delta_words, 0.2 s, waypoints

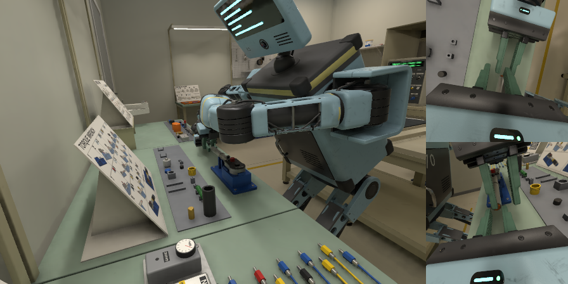R -23 317 962, 33 22 -92, -94 0 -34, 22. L -38 295 945, -17 88 44, 94 0 35, 30. Base. Camera 368, -2 28 96, 100 6 0

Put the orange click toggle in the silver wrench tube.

R left 2 away 4 tipaway 0 L right 1 down 1 near 3 tipnear 1 B500500500
